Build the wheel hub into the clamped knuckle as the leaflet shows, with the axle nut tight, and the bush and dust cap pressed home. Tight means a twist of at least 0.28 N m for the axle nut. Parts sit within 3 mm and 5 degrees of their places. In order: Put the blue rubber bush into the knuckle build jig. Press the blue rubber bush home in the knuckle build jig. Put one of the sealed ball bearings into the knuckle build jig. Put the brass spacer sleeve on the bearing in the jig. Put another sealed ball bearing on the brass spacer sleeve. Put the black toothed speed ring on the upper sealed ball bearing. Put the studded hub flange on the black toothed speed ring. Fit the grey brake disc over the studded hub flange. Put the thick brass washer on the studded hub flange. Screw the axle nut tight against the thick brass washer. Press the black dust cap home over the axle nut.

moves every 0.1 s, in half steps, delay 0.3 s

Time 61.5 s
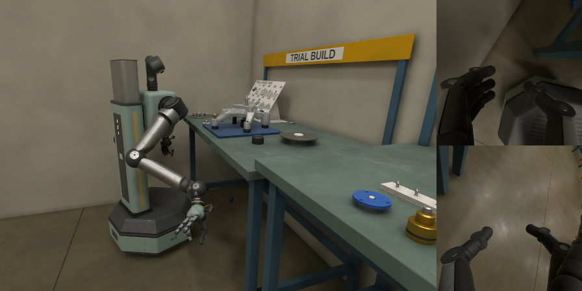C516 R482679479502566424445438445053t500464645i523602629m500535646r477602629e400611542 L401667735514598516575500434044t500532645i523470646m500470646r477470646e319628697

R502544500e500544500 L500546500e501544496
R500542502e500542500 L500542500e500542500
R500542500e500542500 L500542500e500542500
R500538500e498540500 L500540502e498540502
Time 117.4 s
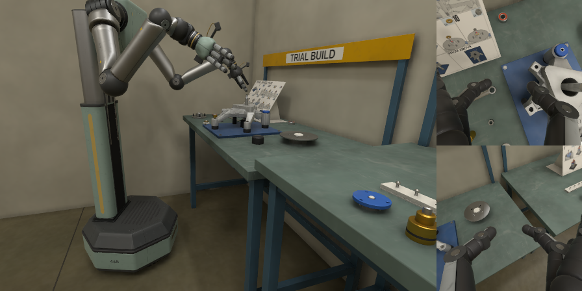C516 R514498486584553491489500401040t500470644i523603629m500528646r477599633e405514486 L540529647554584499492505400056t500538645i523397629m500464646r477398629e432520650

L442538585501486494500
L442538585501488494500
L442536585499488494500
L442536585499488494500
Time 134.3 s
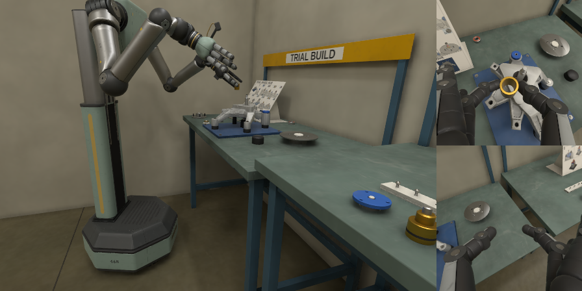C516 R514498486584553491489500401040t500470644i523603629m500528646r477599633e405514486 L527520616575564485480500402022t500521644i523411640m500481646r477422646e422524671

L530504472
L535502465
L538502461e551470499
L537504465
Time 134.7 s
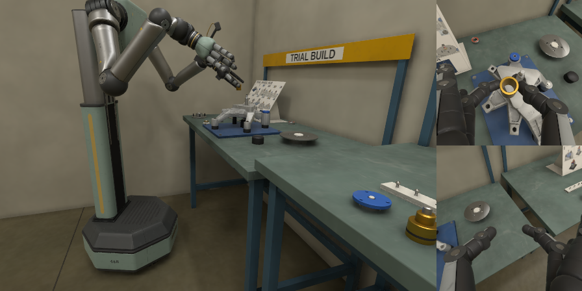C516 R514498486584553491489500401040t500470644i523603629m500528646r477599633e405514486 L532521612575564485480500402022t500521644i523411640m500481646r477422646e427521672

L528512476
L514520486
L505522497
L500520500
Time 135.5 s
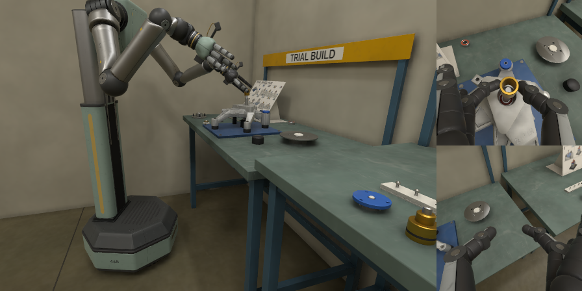C516 R514498486584553491489500401040t500470644i523603629m500528646r477599633e405514486 L541529604575564485480500402022t500521644i523411640m500481646r477422646e436514674

L498542502e500496512
L496542501e499498508
L498532502
L498522502
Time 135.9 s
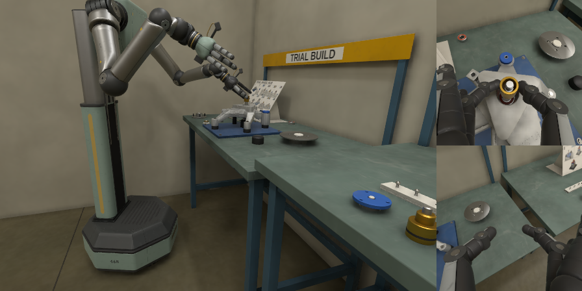C516 R514498486584553491489500401040t500470644i523603629m500528646r477599633e405514486 L540539604575564485480500402022t500521644i523411640m500481646r477422646e436513678

L498510502
hold
hold
hold
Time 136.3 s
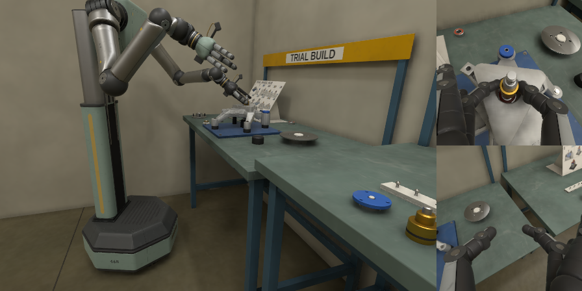C516 R514498486584553491489500401040t500470644i523603629m500528646r477599633e405514486 L540544604575564485480500402022t500521644i523411640m500481646r477422646e436513679

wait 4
Lt500493498m500512496
Lt500501500m500501500
Lm500499500
L498498502
Lt500501500m500499500
L498496502
L498482502t500505500i500495496m500495500r500491495
L495462503500498500500t500506500i500491493m500494500r500486492
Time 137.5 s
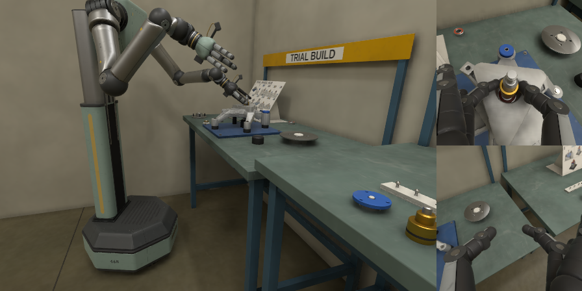C516 R514498486584553491489500401040t500470644i523603629m500528646r477599633e405514486 L540544604575564485480500402026t500522644i523411640m500479646r477422646e436513679

L493438507501494496500t500506500i500493495r500486492
L490422513499490494500i500493495m500497500r500487491e509490505
L479418531499488492500i500490492r500488491e501492518
L469420548499488492500e486498526
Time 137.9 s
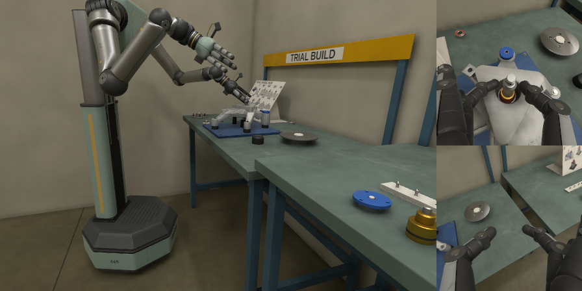C516 R514498486584553491489500401040t500470644i523603629m500528646r477599633e405514486 L540539604575564486481500402034t500527645i523409638m500474646r477413640e436513678

L461426559499490494500i500496496r500494495
L459428565501490494500i500497498
L457432565501490494500i500498498
L457432565499490494500r500499499
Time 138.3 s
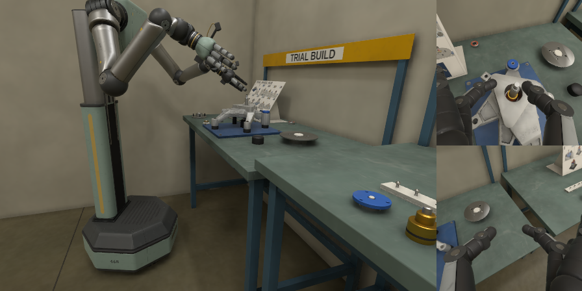C516 R514498486584553491489500401040t500470644i523603629m500528646r477599633e405514486 L536522612580560492489500401039t500529645i523399631m500472647r477400631e433513683

L459438561499490494500
L464444556501490494500
L472456542501492496500
L482470530500494498500
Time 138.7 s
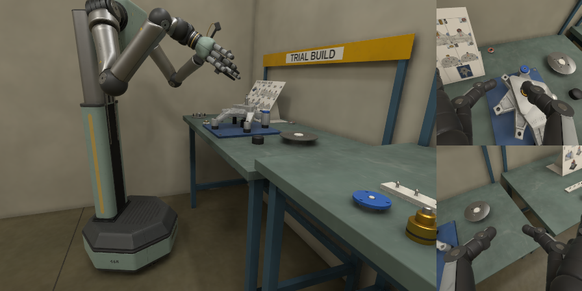C516 R514498486584553491489500401040t500470644i523603629m500528646r477599633e405514486 L527507625583556497496500400039t500529645i523398629m500472647r477398629e423518683

L490484517500496498500
hold
hold
hold
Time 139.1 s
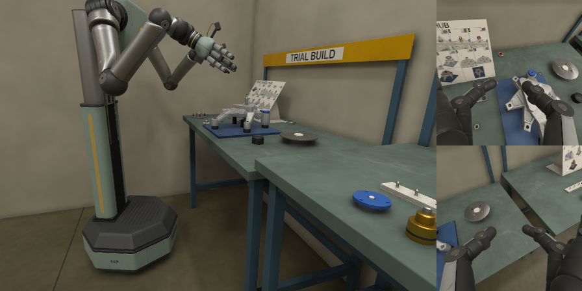C516 R514498486584553491489500401040t500470644i523603629m500528646r477599633e405514486 L522498633584554501501500400039t500529645i523397629m500472647r477398629e420521681

hold
B502501506
B505503516
B509506528
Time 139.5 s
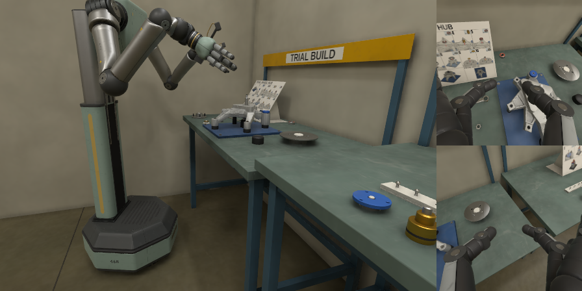C516 R514498486584553491489500401040t500470644i523603629m500528646r477599633e405514486 L522498634585553501502500400039t500529645i523397629m500472647r477398629e420520682

B512509539
B516512550
B518513558
B520515565
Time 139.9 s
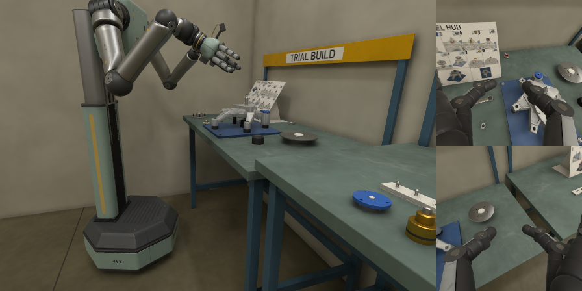C516 R523498496585553496495500400040t500470644i523603629m500528646r477599633e417514492 L522498644584553507508500400039t500529645i523397629m500472647r477398629e417520688

B522516572
B523517576
B524518578
B524518578
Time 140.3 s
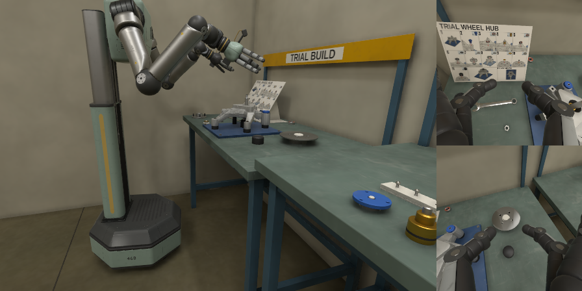C516 R547498532584553512513500401040t500470644i523603629m500528646r477599633e444514509 L519498677582553522526500403039t500529645i523397629m500472647r477398629e406520702

B524518577
B522517574
B520516568
B519514562
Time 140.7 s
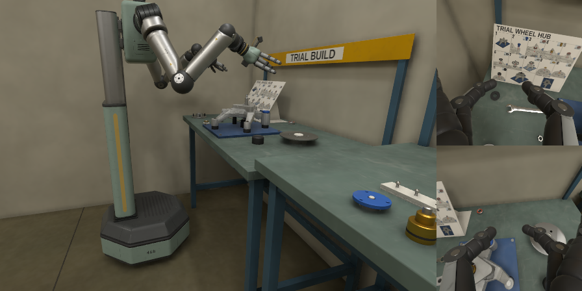C516 R566498584579553531536500407040t500470644i523603629m500528646r477599633e472514537 L505498718574553540547500412039t500529645i523397629m500472647r477398629e391521716

B517512553
B513510544
B510507533
B507504522
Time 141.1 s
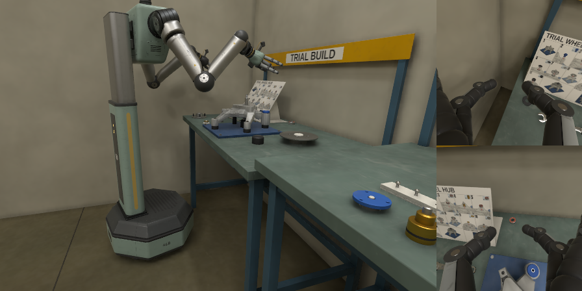C516 R573498630571553546554500416040t500470644i523603629m500528646r477599633e489514564 L487498750565553554564500423039t500529645i523397629m500472647r477398629e376521724

B503502510
hold
hold
hold
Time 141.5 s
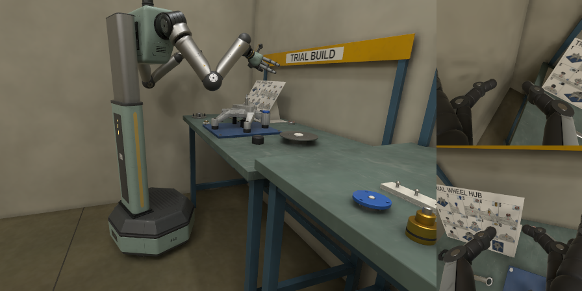C516 R573498651567553552561500421040t500470644i523603629m500528646r477599633e494514575 L476499762560553559570500429039t500529645i523397629m500472647r477398629e369521726

hold
hold
hold
hold
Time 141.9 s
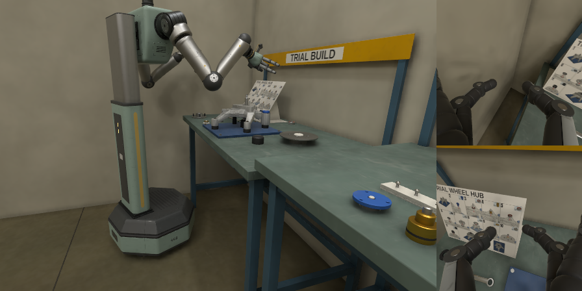C516 R573498650567553552561500421040t500470644i523603629m500528646r477599633e494514575 L476498762560553560571500429039t500529645i523397629m500472647r477398629e369520726

R507510491494496499500t500498500m500502500e505490480
R523526483486492498500t500495500m500505500e512480459
R538546475476488497500t500492500m500508500e512478461
R549562469470484496500
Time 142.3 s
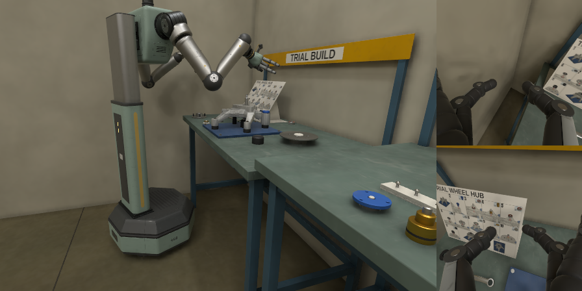C516 R573498651567553552562500421040t500470644i523603629m500528646r477599633e494513573 L476498762560553560571500429039t500529645i523397629m500472647r477398629e369520727

R551576469470478496500
R544586472472474498500
R540592475478472501500
R537592481486474502500
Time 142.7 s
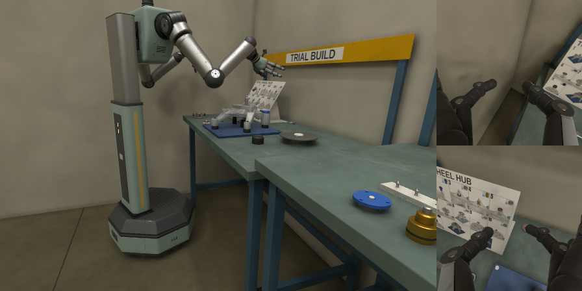C516 R582510645563561548569485429054t500464644i523603629m500535646r477599633e496509566 L476498762560553560571500429039t500529645i523397629m500472647r477398629e369520727

R543590484496484501500
R553584483504496499500
R565572483510512497500
R577558483517528496500
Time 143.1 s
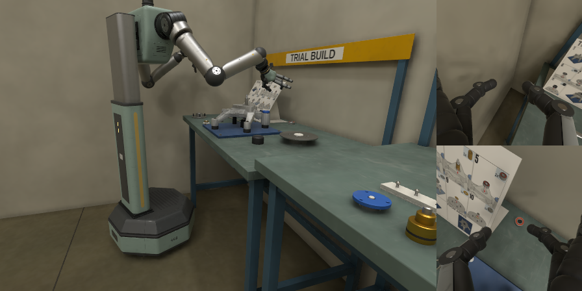C516 R592530640552569550582477447056t500462644i523603629m500536646r477599633e497508564 L476498762560553560571500429039t500529645i523397629m500472647r477398629e369520727

R587548488519544497500
R583548496516554500500
R564550519513560510500
R538556544511562520500
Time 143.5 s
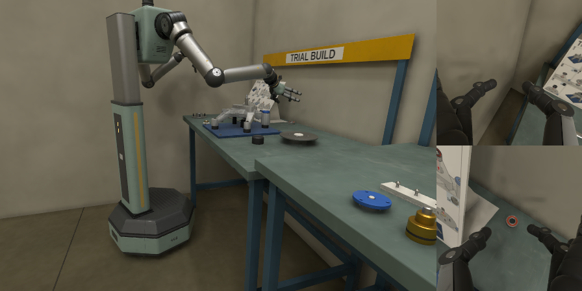C516 R608545636559564550574481436056t500462644i523603629m500536646r477599633e497511570 L476498762560553560571500429039t500529645i523397629m500472647r477398629e369520727

R509558562507552523500
R491556561503536521500
R488548541502520512500
R494536515
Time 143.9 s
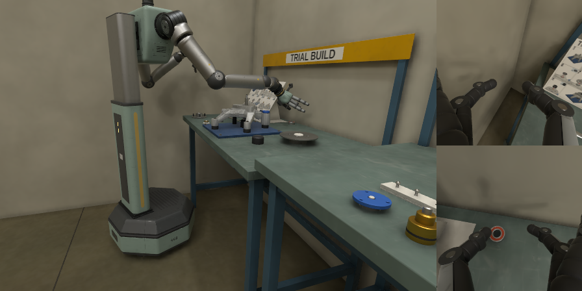C516 R621558640569567528543494410056t500462644i523603629m500536646r477599633e499512589 L476498762560553560571500429039t500529645i523397629m500472647r477398629e369520727

R496520501
R496504501500500500500
hold
R498496502
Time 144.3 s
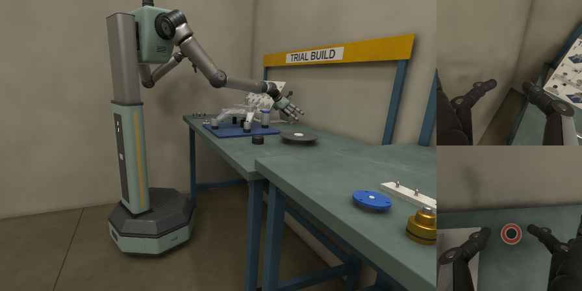C516 R620568647566572521532498405056t500462644i523603629m500536646r477599633e500512597 L476498762560553560571500429039t500529645i523397629m500472647r477398629e369520727

R498500500
R498510498
R499520494
R499524496
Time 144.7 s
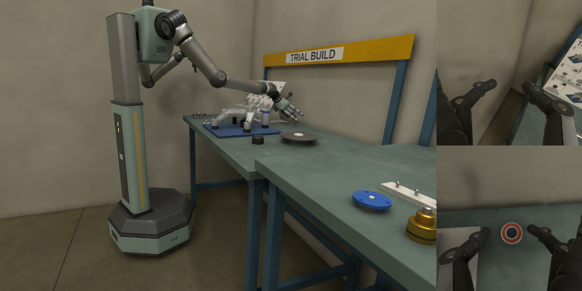C516 R620569647566572521532498405056t500462644i523603629m500536646r477599633e500511597 L476498762560553560571500429039t500529645i523397629m500472647r477398629e369520727

R498522498
R498516500
R498512498t500501500m500498500
R496506499t500505500m500495500
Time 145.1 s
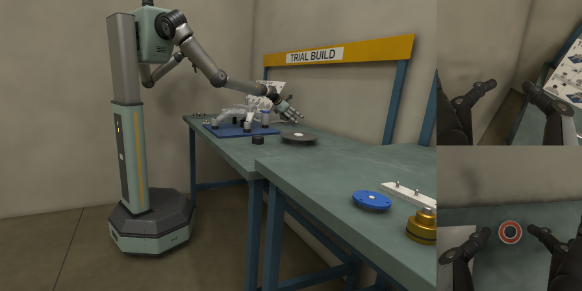C516 R620574646566572521532498405056t500462644i523603629m500536646r477599633e501511599 L476498762560553560571500429039t500529645i523397629m500472647r477398629e369520727

R496502499t500508500m500492500
Rt500511500m500490500
Rt500503500i500499501m500494499r500503497
Rt500508499i500494505m500487497r500501499
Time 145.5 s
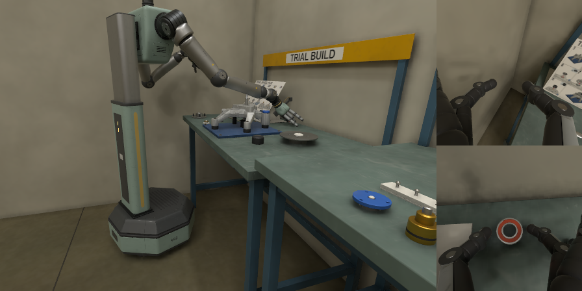C516 R620576646566572521532498405052t500464644i523603629m500534646r477599633e501511599 L476498762560553560571500429039t500529645i523397629m500472647r477398629e369520727

Rt500512497m500480494r500498502
Rt500513496i500494505m500480494r500496503
Rt500516496i500494505m500479494r500495504
Ri500494505r500495504
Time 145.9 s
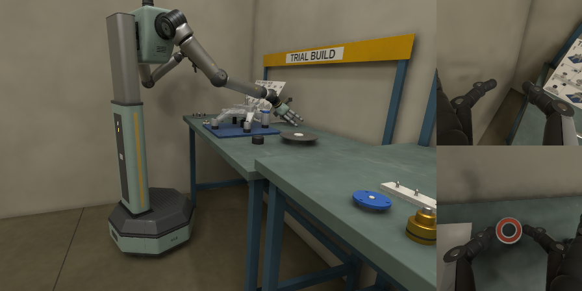C516 R620577646566572521532498405039t500470645i523600631m500527646r477597634e501510599 L476498762560553560571500429039t500529645i523397629m500472647r477398629e369520727

Ri500493505r500494504
R498498500i500493504m500478493r500495503
hold
R498490500i500495503r500494504
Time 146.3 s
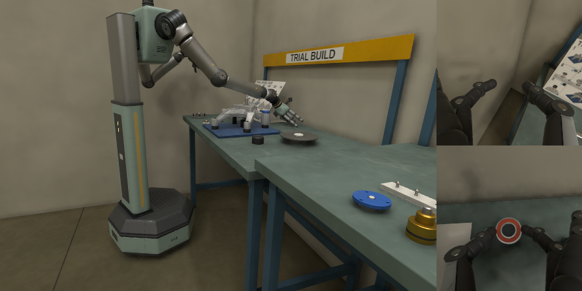C516 R620577646566572521532498405037t500471644i523593637m500526646r477594637e501510599 L476498762560553560571500429039t500529645i523397629m500472647r477398629e369520727

R498472500i500493504r500493504
R498452500r500493504
R498432500
R496430497r500495502
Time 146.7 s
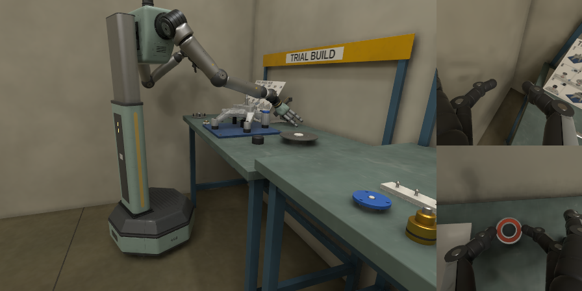C516 R621576646566572521532498405037t500471644i523586641m500526646r477589640e501511599 L476498762560553560571500429039t500529645i523397629m500472647r477398629e369520727

R498444498e506498489
R498466502i500498500r500495502
R500484500
R498494500i500498501
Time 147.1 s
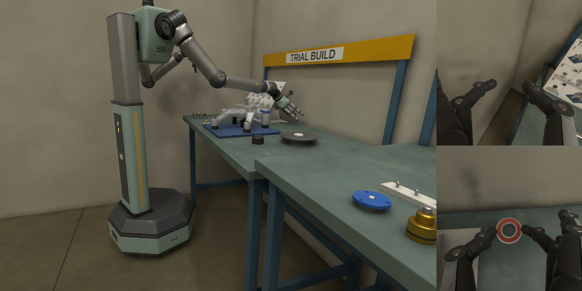C516 R620563646566572521532498405037t500471644i523581644m500526646r477582643e500512595 L476498762560553560571500429039t500529645i523397629m500472647r477398629e369520726

hold
hold
B499500496
B495501484
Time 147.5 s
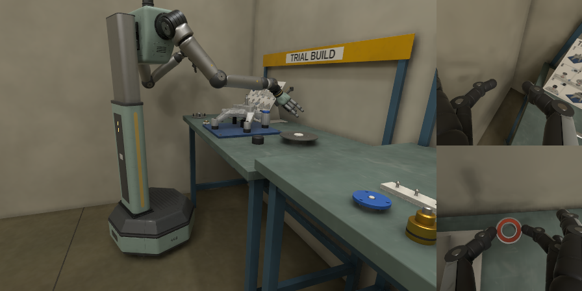C516 R621560646566572521532498405037t500471644i523579645m500526646r477579644e500512595 L476498762560553560571500429039t500529645i523397629m500472647r477398629e370521726

B490502468
B485502453
B481503441
B479504434
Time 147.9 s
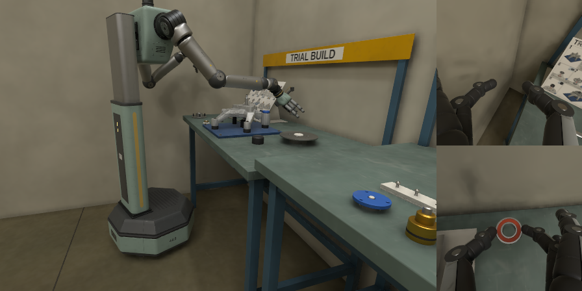C516 R620561635567572517527498404037t500471644i523578645m500526646r477579645e497512589 L481499758563553557567500426039t500529645i523397629m500472647r477398629e373521726

B478504432
B480503435
B482503442
B486503454
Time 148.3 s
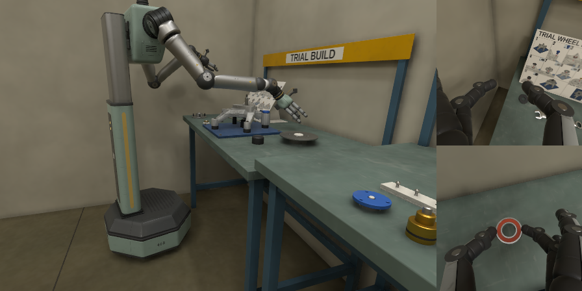C516 R609560586569572505509498400037t500471644i523578645m500526646r477579645e480512565 L496498733572553544552500414039t500529645i523397629m500472647r477398629e384521724

B490502469
B496500486
hold
hold
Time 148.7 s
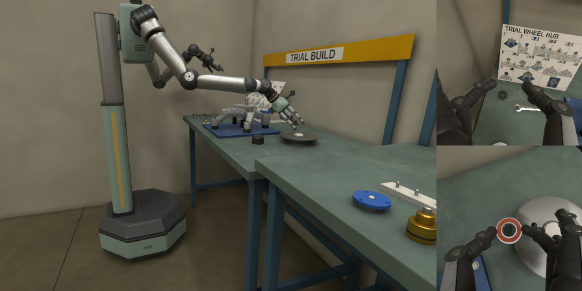C516 R595560553569572495495498400037t500471644i523578645m500526646r477579645e465512550 L505498714578553533539500408039t500529645i523397629m500472647r477398629e392521721

hold
hold
hold
hold
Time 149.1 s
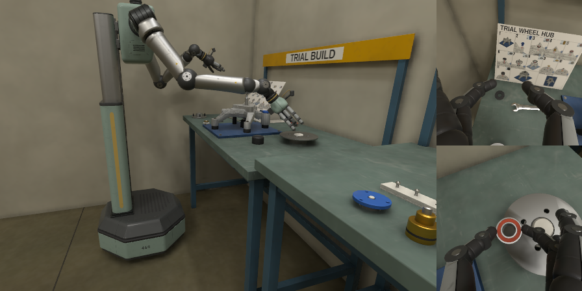C516 R596561552569572494494498400037t500471644i523578645m500526646r477579645e465512550 L506499714578553533539500408039t500529645i523397629m500472647r477398629e393521721

hold
hold
hold
R483486508
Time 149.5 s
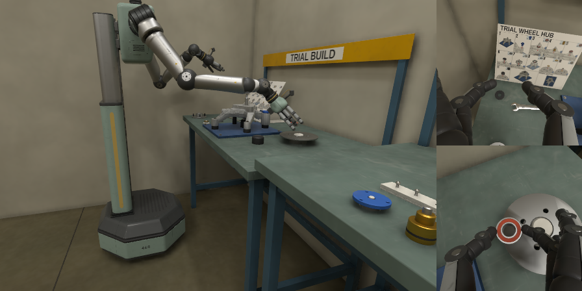C516 R595560552569572494494498400037t500471644i523578645m500526646r477579645e465512550 L505498714578553533539500408039t500529645i523397629m500472647r477398629e393521721

R467476518
R449466529500498500500
R438454538500496500500
R427448542
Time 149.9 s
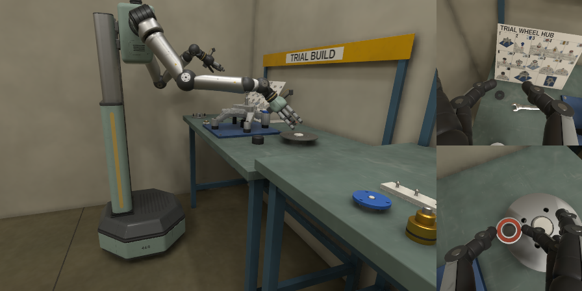C516 R592558554569572494494498400037t500471644i523578645m500526646r477579645e462514549 L505498714578553533539500408039t500529645i523397629m500472647r477398629e393521721

R423444546500496500500
R423444548e453524503
R423444548502496500500e457520506
R423446548e460520513
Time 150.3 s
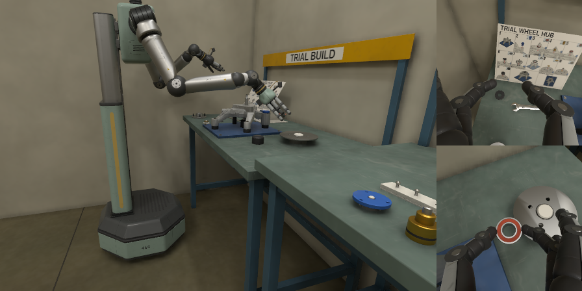C516 R578548563570572496497498400037t500471644i523578645m500526646r477579645e450521549 L505498714578553533539500408039t500529645i523397629m500472647r477398629e393521721

R423444546500496500500
R423444548
R423444548500498502500
R423446548500496502500
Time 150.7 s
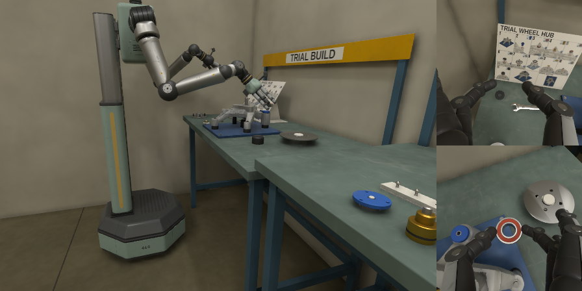C516 R562537574570571498499498400037t500471644i523578645m500526646r477579645e440526551 L505498714578553533539500408039t500529645i523397629m500472647r477398629e393521721

R423448548
R422448550500498500500
R421452547500496500500e484506510
R425464546502494502500e480508513
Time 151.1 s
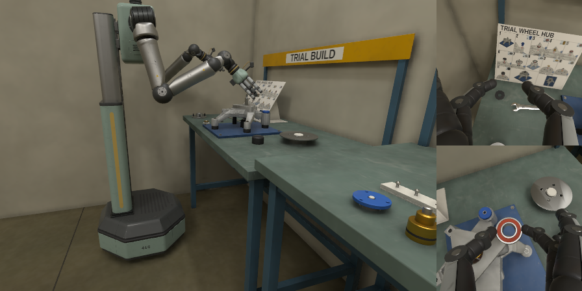C516 R545525584570572499501498400037t500471644i523578645m500526646r477579645e433529554 L505498714578553533539500408039t500529645i523397629m500472647r477398629e393521721

R434480541502494502500e479504503
R460506525e484500486
R485524508500498500500
R498520500500498500500
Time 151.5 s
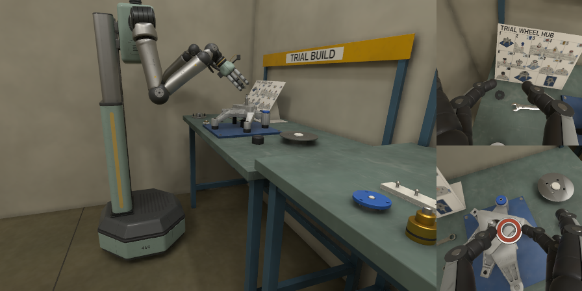C516 R530518594569572502505499400037t500471644i523578645m500526646r477579645e428530554 L505498714578553533539500408039t500529645i523397629m500472647r477398629e393521721

hold
R498500500
hold
hold
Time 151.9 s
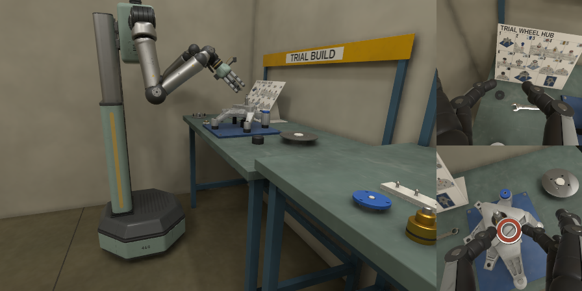C516 R528522595569572503506498400037t500471644i523578645m500526646r477579645e427529550 L505498714578553533539500408039t500529645i523397629m500472647r477398629e393521721

hold
R498498498
R499498496
hold
hold
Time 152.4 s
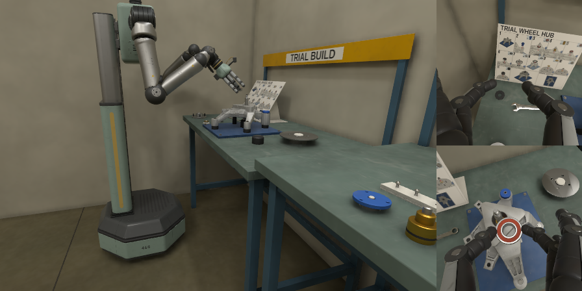C516 R528522595569572503506498400037t500471644i523578645m500526646r477579645e426529550 L505498714578553533539500408039t500529645i523397629m500472647r477398629e393521721

hold
R509498507
R520500515
R529502520
R535502525
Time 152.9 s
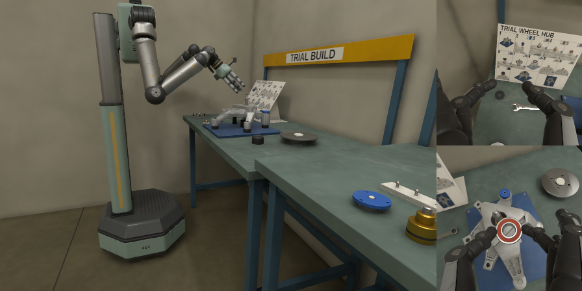C516 R528522595569572503506498400037t500471644i523578645m500526646r477579645e427529551 L505498714578553533539500408039t500529645i523397629m500472647r477398629e393521721

R539502528
R535504527
R524512519
R513518510
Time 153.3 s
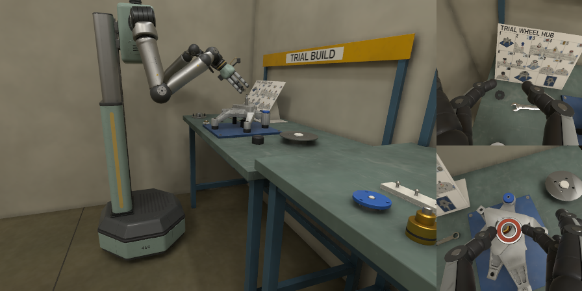C516 R536523600569572503506498400037t500471644i523578645m500526646r477579645e436527550 L505498714578553533539500408039t500529645i523397629m500472647r477398629e393520721

R504522503
R498524500
R496534499
R498542500
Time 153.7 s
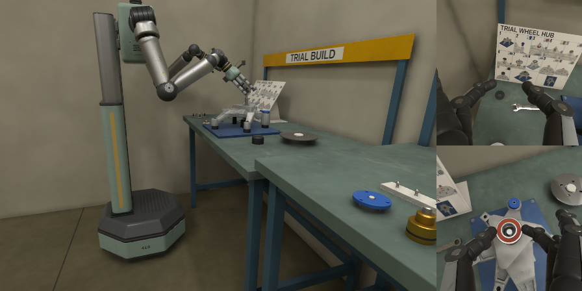C516 R541526603569572503506498400037t500471644i523578645m500526646r477579645e441525548 L505498714578553533539500408039t500529645i523397629m500472647r477398629e393521721

R498544500
R498546500
R498536500
R498524500
